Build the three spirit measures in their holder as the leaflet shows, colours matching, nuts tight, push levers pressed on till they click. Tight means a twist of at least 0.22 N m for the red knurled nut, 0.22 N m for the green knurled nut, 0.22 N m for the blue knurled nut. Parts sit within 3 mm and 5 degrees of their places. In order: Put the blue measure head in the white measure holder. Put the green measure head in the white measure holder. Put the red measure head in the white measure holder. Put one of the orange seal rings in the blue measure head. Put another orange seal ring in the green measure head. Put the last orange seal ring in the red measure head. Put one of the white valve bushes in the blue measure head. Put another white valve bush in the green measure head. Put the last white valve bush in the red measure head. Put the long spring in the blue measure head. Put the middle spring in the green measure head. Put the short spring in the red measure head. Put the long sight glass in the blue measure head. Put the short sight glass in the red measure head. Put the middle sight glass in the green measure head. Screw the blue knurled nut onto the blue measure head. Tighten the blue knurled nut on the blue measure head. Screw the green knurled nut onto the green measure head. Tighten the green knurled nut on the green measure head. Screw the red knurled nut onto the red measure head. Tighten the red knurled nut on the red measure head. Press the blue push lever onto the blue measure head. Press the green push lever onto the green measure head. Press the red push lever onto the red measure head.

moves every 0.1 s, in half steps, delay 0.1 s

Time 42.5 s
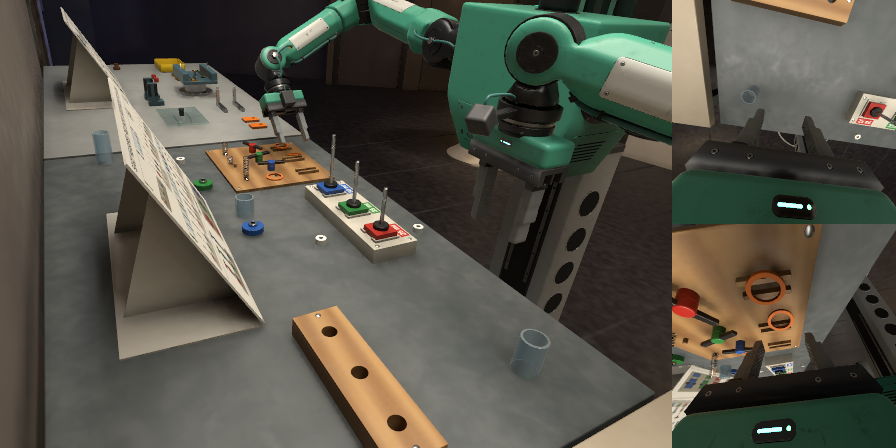C529 R478604547535579449585497553060e521522633 L555571382500600500453500588057e634533336

R502532499
R502524499
R503512501
hold
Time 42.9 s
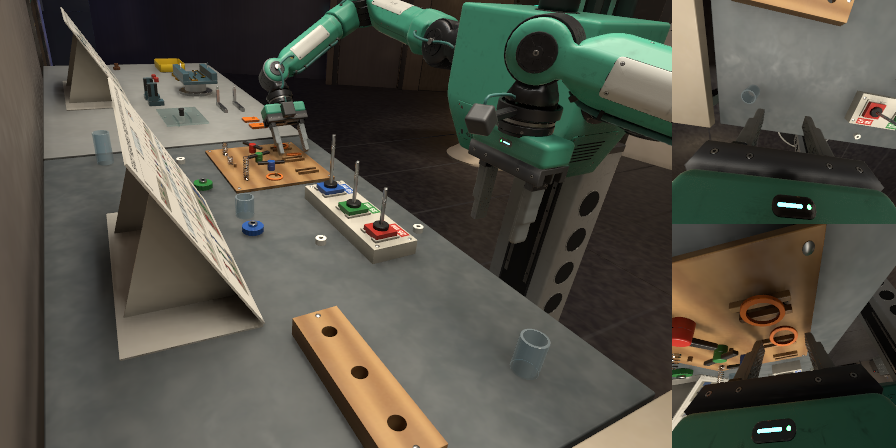C529 R478611547532579447588496547060e521524633 L555571383500600500453500588057e634533336

hold
R502498499498502501487
hold
R503498501500500500500
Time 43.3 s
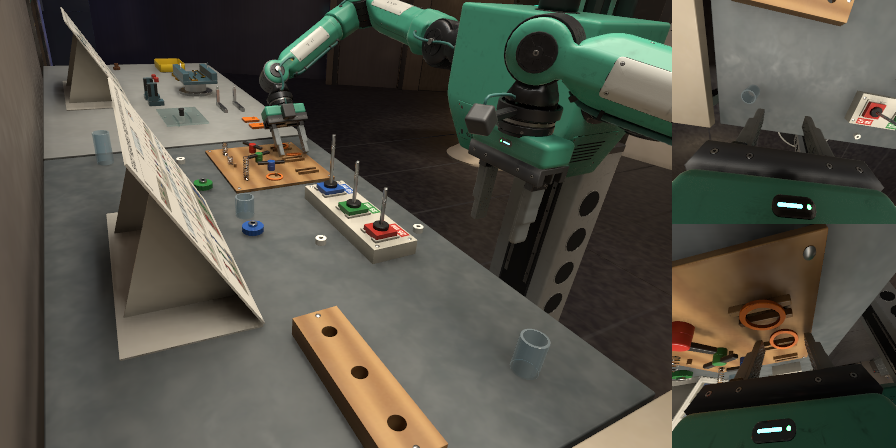C529 R478612547531578446588497546048e521524633 L555571383500600500453500588057e634533336

hold
hold
hold
R500498500500500500460
R500498500500500500460
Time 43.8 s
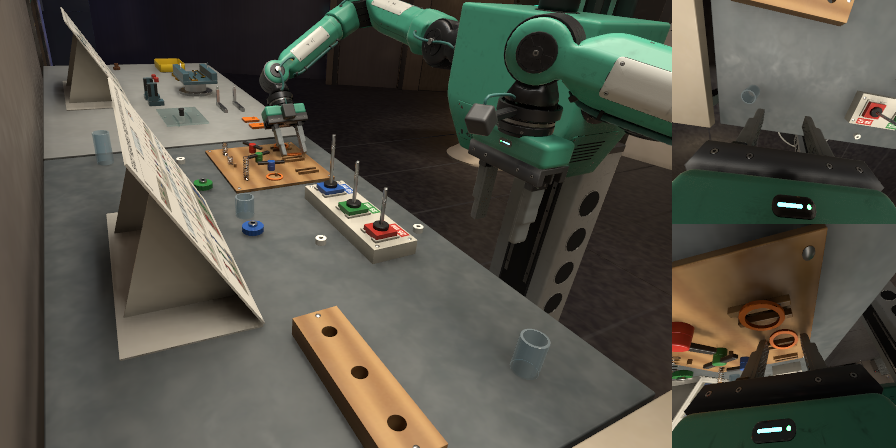C529 R478612547531578446588497546047e521524633 L555571383500600500453500588057e634533336

R503498501500500500460
R503498501501500502490
R503498501501500502490
R503498501500500500490
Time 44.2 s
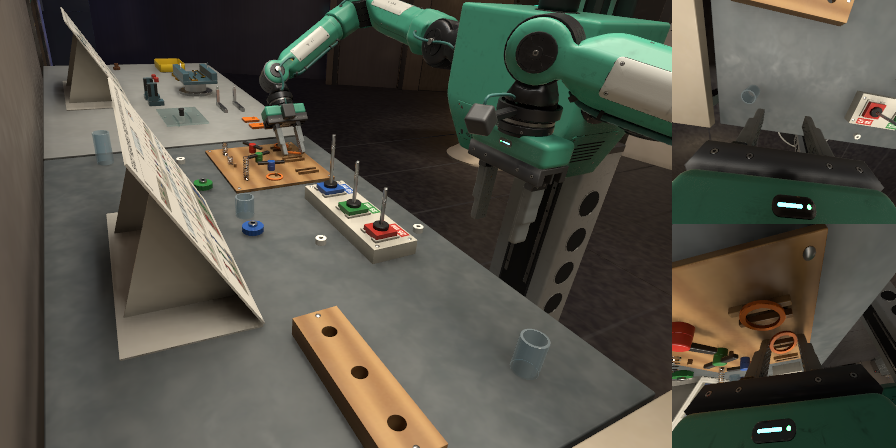C529 R478612547531579447588497546039e521524633 L555571383500600500453500588057e634533336

hold
hold
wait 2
R502478499
R504456495
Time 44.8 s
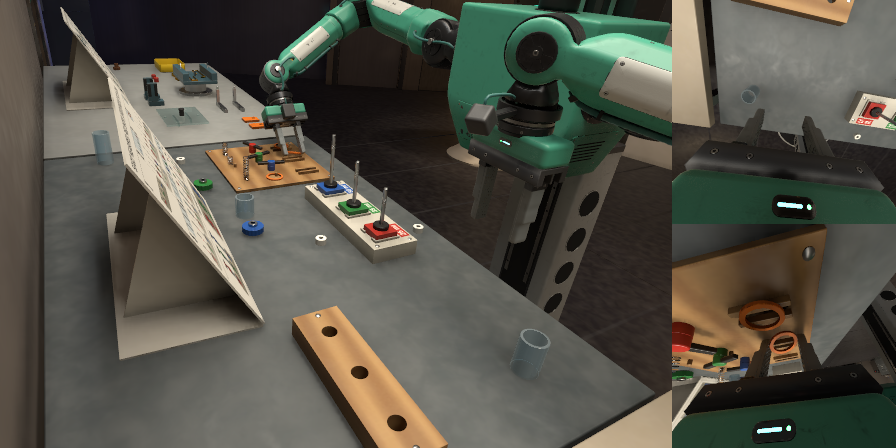C529 R478612547531578447588496546039e521524633 L555571383500600500453500588057e634533336

R510426482501496502500
R519408465501490502500
R524420451501482502500
R526446443501476502500
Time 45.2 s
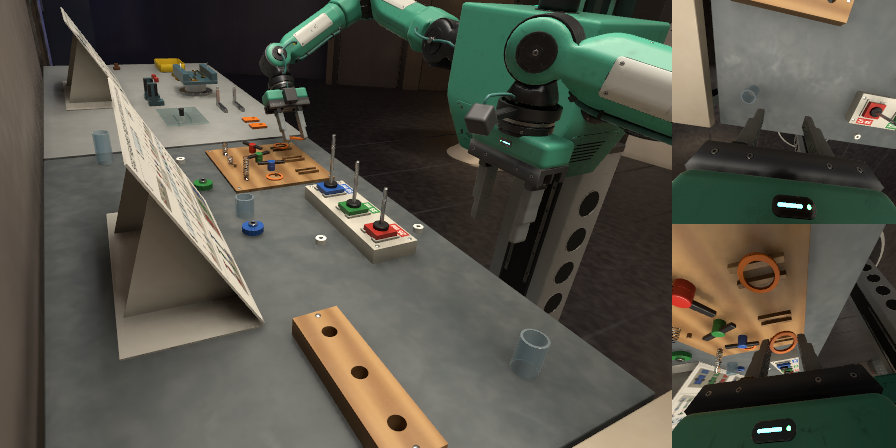C529 R480598543532579448587497549039e523518633 L555571383500600500453500588057e634532336

R526462443503472501500
R526464445504470502500e462686479
R529466443503466505500e449686449
R531466438504462507500
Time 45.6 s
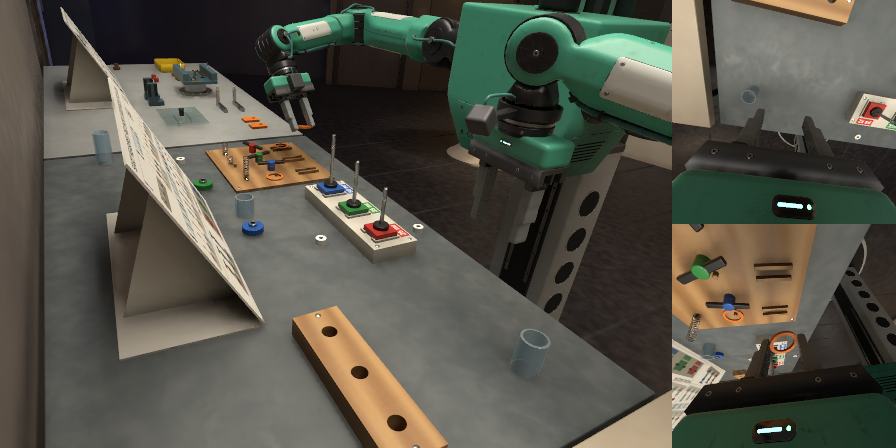C529 R485588532540581457576497565039e517543631 L555571382500600500453500588057e634532336

R534464431504458507500
R537454418505448509500
R539448405504440511500
R539444400503440512500e394524337
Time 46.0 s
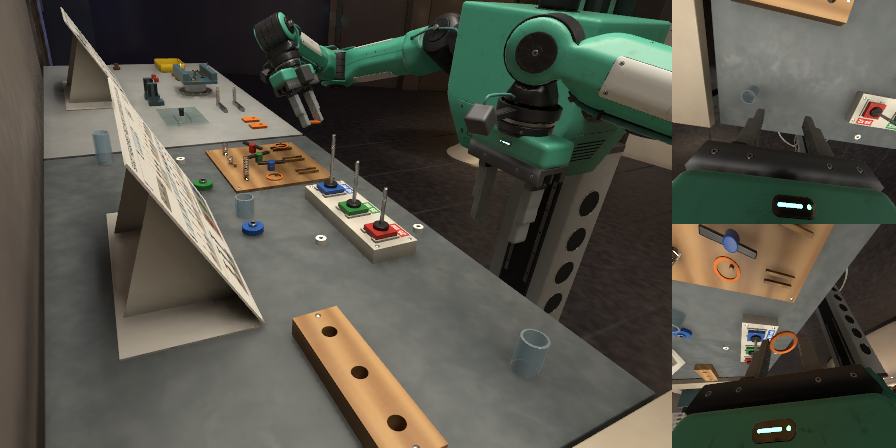C529 R492581517547584473552498585039e501569610 L555571383500600500453500588057e634532336

R538442403501444509500e407470362
R538444408500452507500e421434382
R535454414498462508500e438424404
R527486433498480504500e464440440
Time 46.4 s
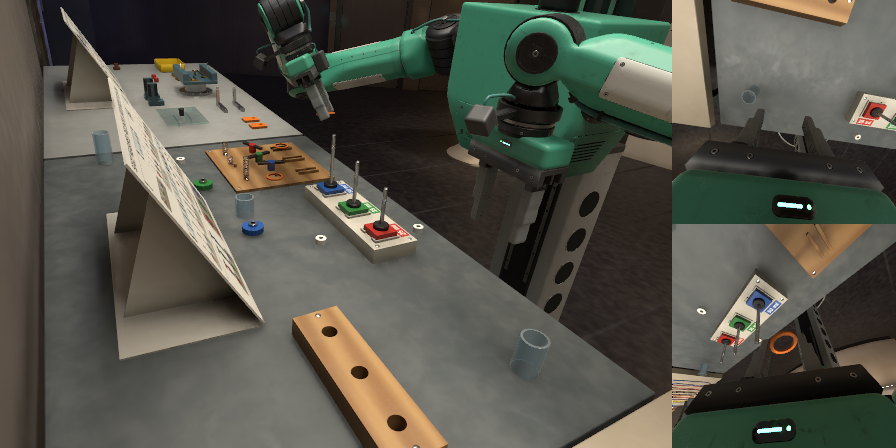C529 R499569496547588495512499599039e480566579 L555571382500600500453500588057e634532336

R516516453498494501500e483460475
R507532477497500499500e495474499
R501532495e500482516
R501520502e502492515
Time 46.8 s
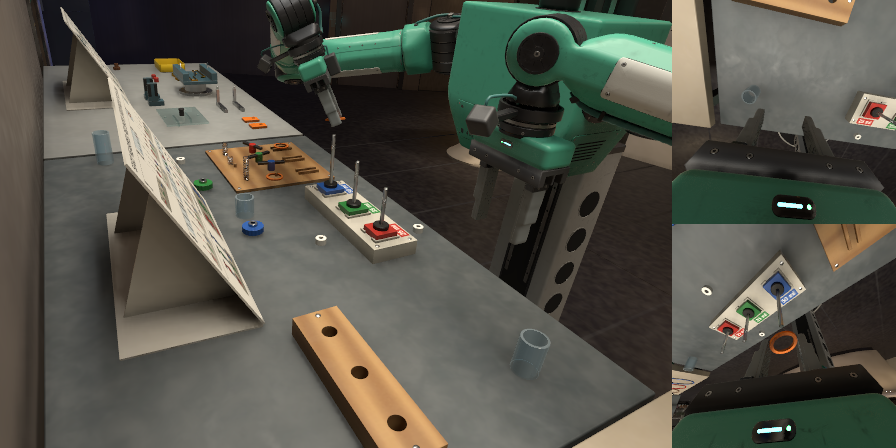C529 R503570484545589500502499600039e475556571 L555571382500600500453500588057e634532336

hold
hold
hold
hold
hold
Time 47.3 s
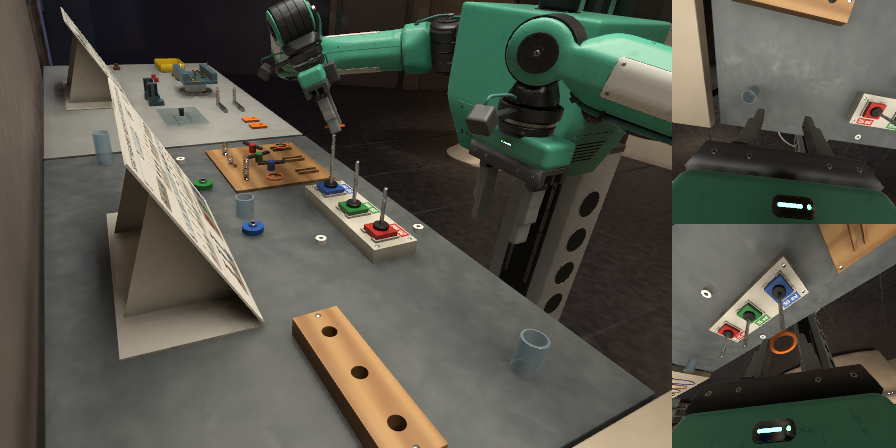C529 R503573484545589499503500600039e475555573 L555571382500600500453500588057e634532336

R501498502
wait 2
R501514502e501494509
R501534502e502488511
R501556502e505504513
R501570502
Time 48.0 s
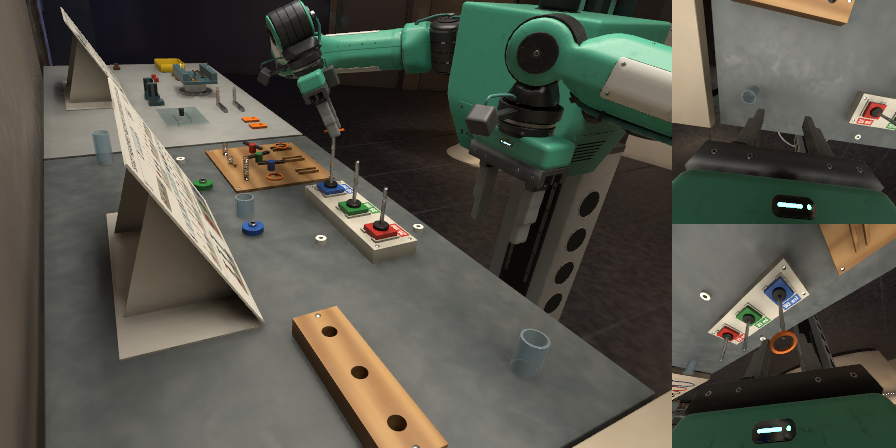C529 R503576484545589499503500600039e476553574 L555571382500600500453500588057e634532336

R501578502
R501578502
R501574502
R500566500
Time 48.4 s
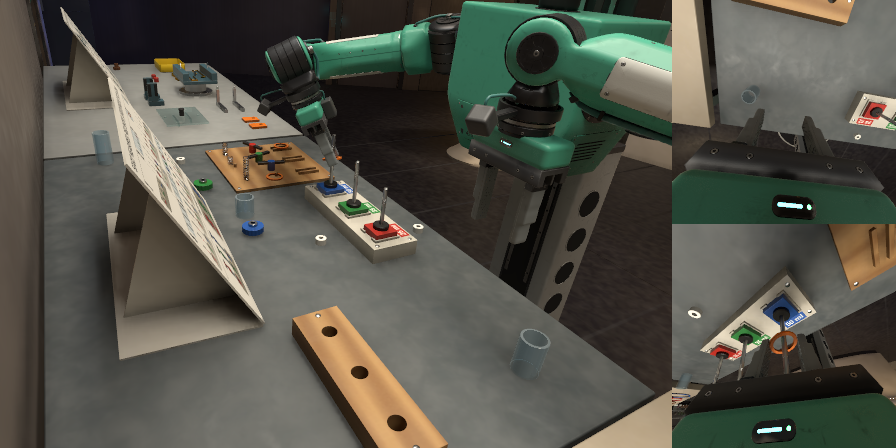C529 R503592484546589499503500600039e478560577 L555571382500600500453500588057e634532336

R500548500
R501528502
R501510502
R501508502500500500515
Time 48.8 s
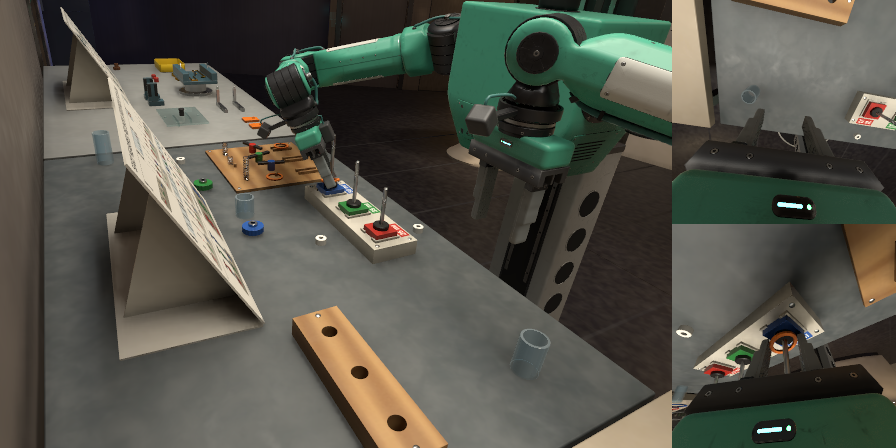C529 R503602484545589499503500600039e479564577 L555571382500600500453500588057e634532336

R501506502500500500511
hold
hold
hold
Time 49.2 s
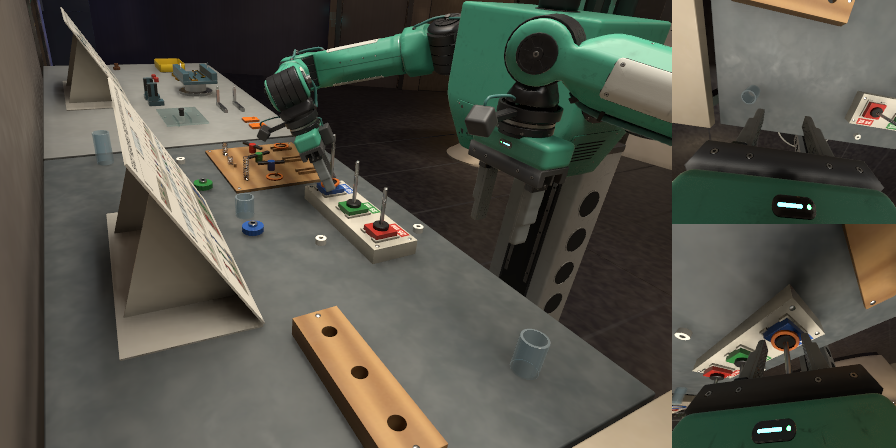C529 R503604484546589499503500600050e480565577 L555571382500600500453500588057e634532336

hold
hold
R503480501
R503458501
